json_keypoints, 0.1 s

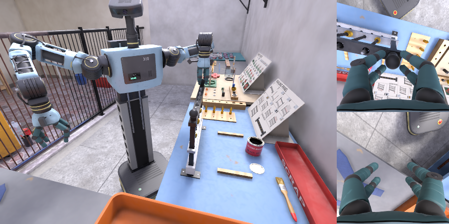R 272 -459 222, 0 0 -100, 18 98 0, 59, tips 19 -38 131, 19 37 131, -19 37 131, -19 -37 131. L 292 302 326, 0 -1 -100, -82 57 -1, 29, tips 18 23 131, 19 -23 131, -19 -23 131, -19 24 131. Base. Camera 970 -341 618, -76 45 -47, 53 85 -3
{"right": {"points": [271.7, -459.1, 342.0, 264.4, -497.4, 221.8, 278.7, -419.7, 222.2], "thumb": [18.6, -37.8, 131.4], "index": [18.6, 37.4, 131.3], "middle": [-18.6, 37.4, 131.3], "ring": [-18.6, -37.5, 131.3]}, "left": {"points": [291.2, 302.8, 445.9, 271.2, 316.2, 325.8, 311.8, 287.9, 326.1], "thumb": [18.3, 22.9, 131.1], "index": [18.6, -22.8, 131.5], "middle": [-18.6, -23.0, 130.8], "ring": [-18.6, 23.5, 131.0]}, "base": [0.0, 0.0, 0.000]}

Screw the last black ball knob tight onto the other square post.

{"right": {"points": [271.5, -459.0, 342.0, 264.3, -497.4, 221.8, 278.6, -419.5, 222.1], "thumb": [18.6, -38.0, 131.4], "index": [18.6, 37.8, 131.3], "middle": [-18.6, 37.8, 131.3], "ring": [-18.6, -37.8, 131.3]}, "left": {"points": [290.8, 302.6, 445.5, 267.4, 305.0, 325.4, 315.4, 299.3, 325.7], "thumb": [18.3, 22.6, 131.1], "index": [18.6, -21.8, 131.0], "middle": [-18.6, -21.8, 131.0], "ring": [-18.6, 22.3, 131.1]}, "base": [0.1, 0.0, 0.000]}
